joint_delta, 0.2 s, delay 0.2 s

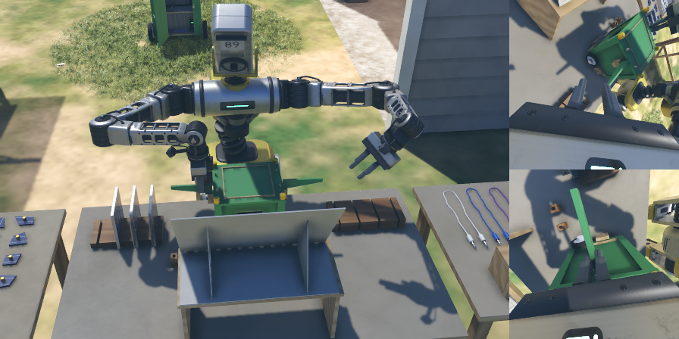R joints 97 45 -87 124 99 -93 -10, 346 -139 229, 0 1 -100, -100 1 0, 7. L joints 111 69 -99 77 -45 97 -35, 439 339 331, -5 -64 -77, -75 -48 45, 30. Torso joints 483. Base. Camera 1713 -99 1334, -79 8 -61, 10 100 0

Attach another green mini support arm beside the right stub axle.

R501498498500497496502513 B500500500
